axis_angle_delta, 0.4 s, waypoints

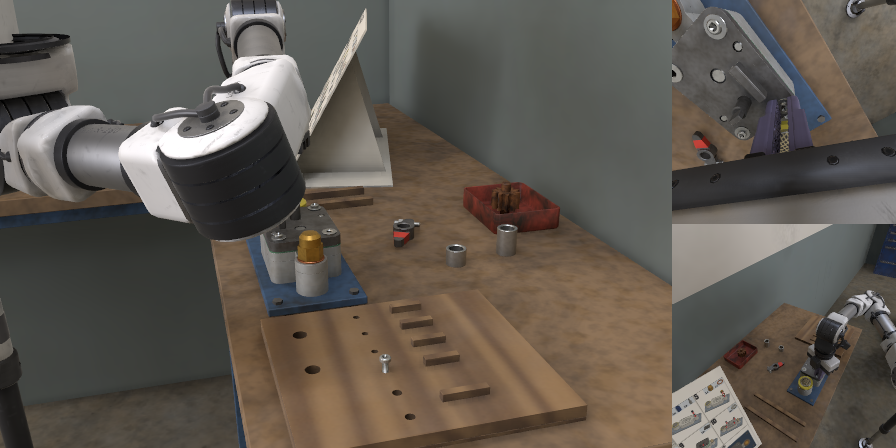R 511 50 78, 0 0 -100, -91 42 0, 10. Base. Camera 400 -822 383, 21 91 -36, 97 -24 -3

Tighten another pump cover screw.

position: -0.1 0.0 0.0; rotation: 0.00 0.00 -1.00 26.4; gripper: 0.0
base: 0.0 0.0 0.0
